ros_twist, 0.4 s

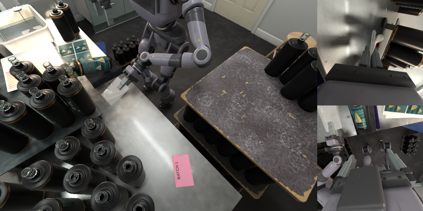R 401 47 299, 0 0 -100, 0 -100 0, 94. L 504 257 46, 88 0 -47, 47 1 88, 7. Camera 692 775 705, -35 -39 -85, -76 65 2

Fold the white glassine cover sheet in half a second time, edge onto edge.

right_twist: {linear: {x: 0.000, y: 0.000, z: 0.000}, angular: {x: 0.00, y: 0.00, z: 0.00}}
right_gripper: {position: 0.094}
left_twist: {linear: {x: -0.043, y: 0.001, z: -0.039}, angular: {x: 0.00, y: 0.10, z: 0.00}}
left_gripper: {position: 0.006}
